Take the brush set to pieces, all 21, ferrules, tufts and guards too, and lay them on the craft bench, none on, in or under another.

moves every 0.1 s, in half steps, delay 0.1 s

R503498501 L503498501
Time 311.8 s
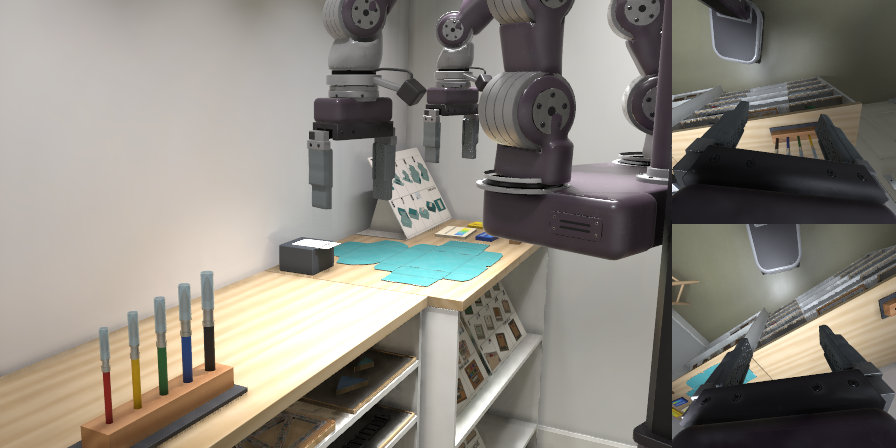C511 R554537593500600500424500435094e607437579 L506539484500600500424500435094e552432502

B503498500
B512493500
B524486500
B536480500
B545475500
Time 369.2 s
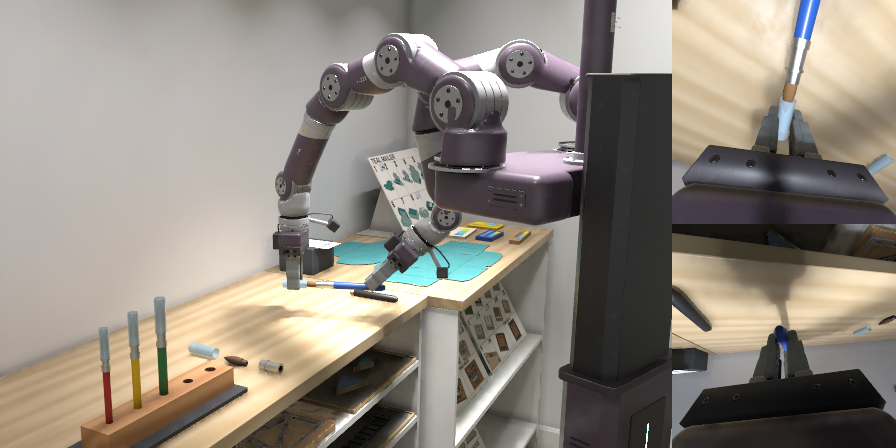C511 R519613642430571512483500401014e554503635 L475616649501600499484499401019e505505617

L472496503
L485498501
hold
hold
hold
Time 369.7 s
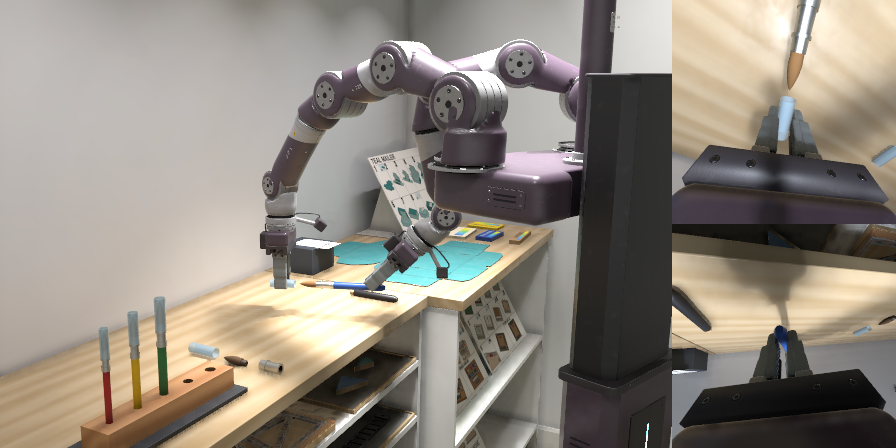C511 R518613642430571512483500401014e554503635 L470616650501600499484499401019e504507616

hold
L498498492500502500500
L493498481500504500500
L484498465500506500500
L476498449500510500500
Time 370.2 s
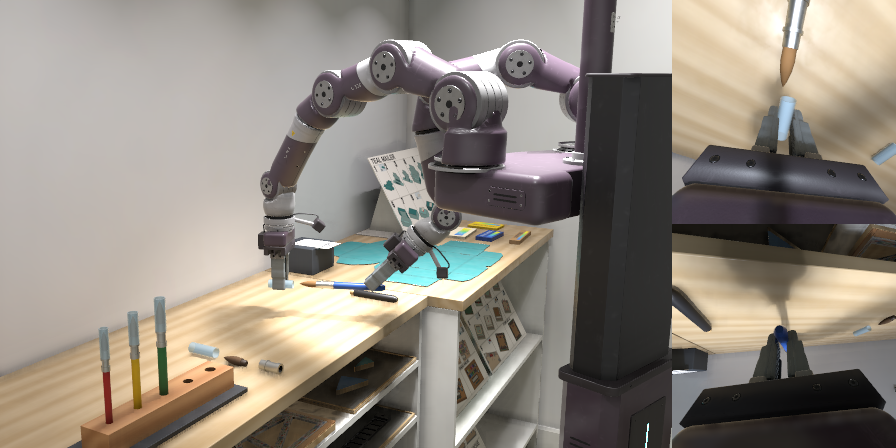C511 R519613642430571512484500401014e554503635 L468616646501600499481500402019e502507614

L467496432500512500500
L459496420501514502500
L457498412500516500500
L455500413498518501500
L456504410498518501500
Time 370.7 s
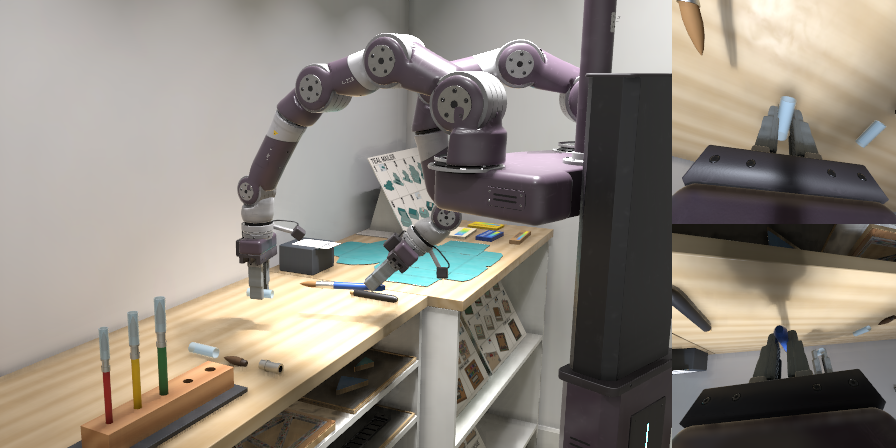C511 R518613642430571512484500401014e554503635 L457616625501600500468501405019e494504602

L458508409498518501500
L459512411498516501500
L459518417499516503500
L464522431501514502500
L471524443500512500500
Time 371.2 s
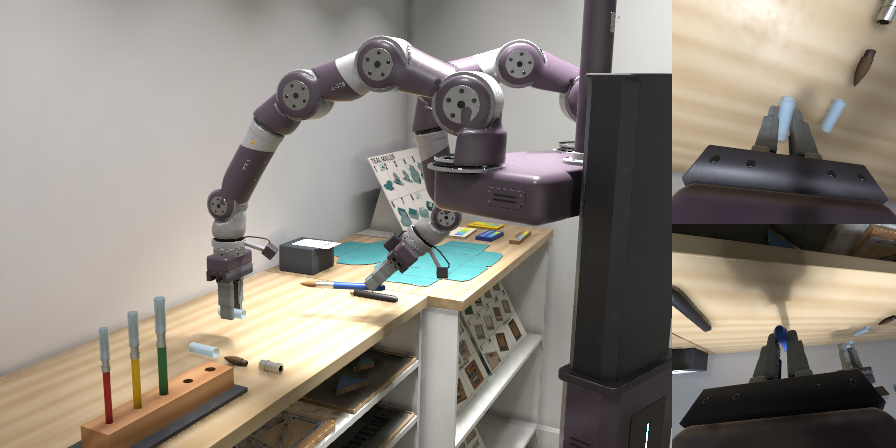C511 R519613642430571512484500401014e554503635 L445620603501600501454501411019e486508588

L480528461498508501500
L490532476499504503500
L497530490499502503500
L503524496
L503518501
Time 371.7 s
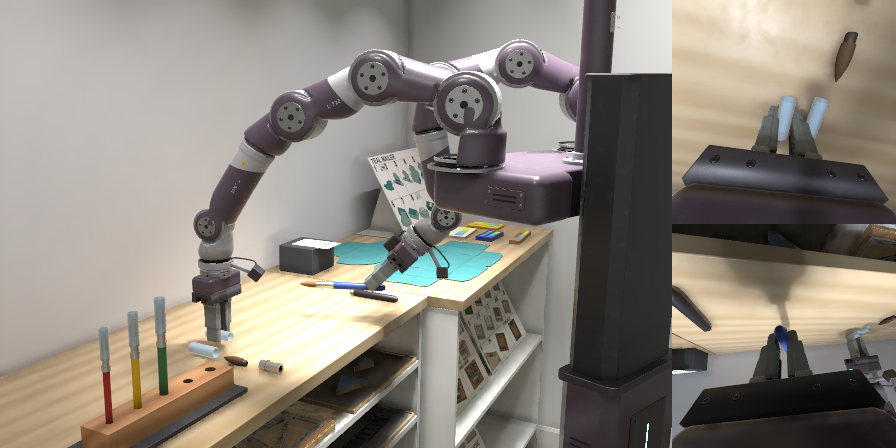C511 R519613642430571512483500401014e554503636 L442629597501600500450500413019e485517584

L502514499
L502510499
L502504499
L503500501
hold
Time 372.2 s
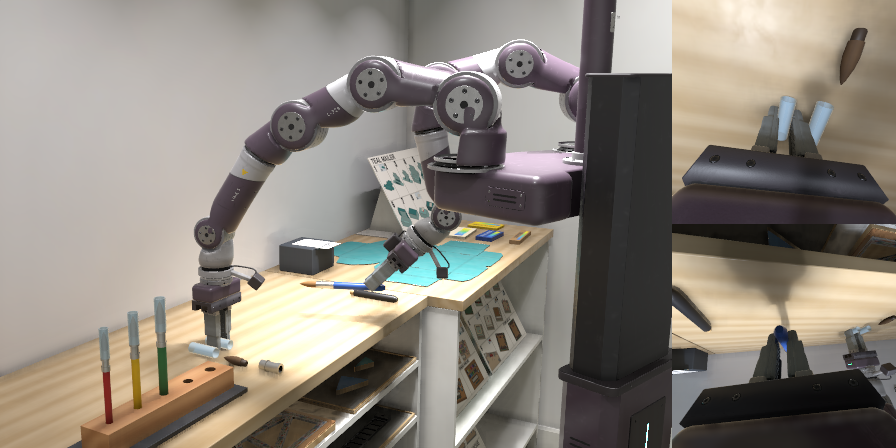C511 R518613642430571512484500401014e554503635 L442631597500600500450500413019e485520584

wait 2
L504498500500500500515
L504498500500500500511
hold
L502498499
hold
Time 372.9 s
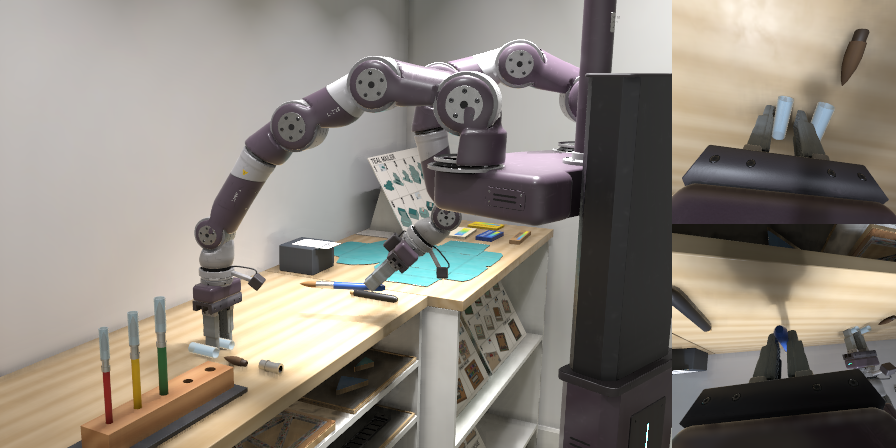C511 R518613642430571512484500401014e554503636 L442631597500600500450500413030e485520584

hold
hold
L503486501
L503474501
L502458499
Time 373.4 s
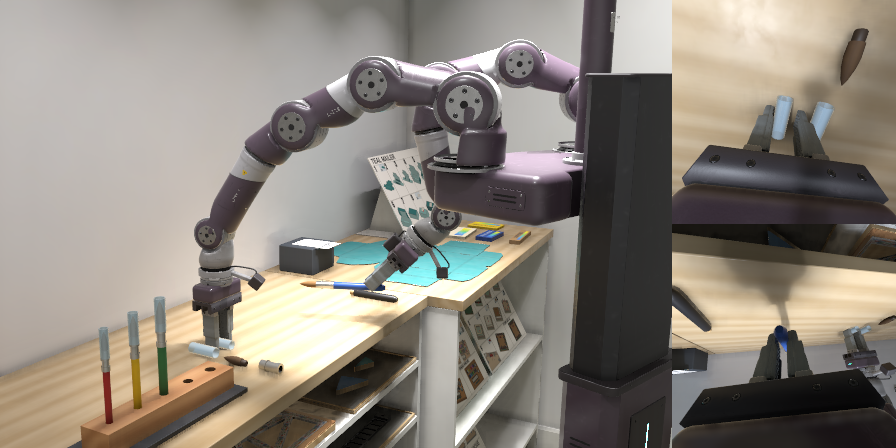C511 R518613642430571512484500401014e554503636 L442630597500600500450500413030e485518584

L504444498
L509436504500498500500
L518436513
L530436527500494500500
L539438541500492500500
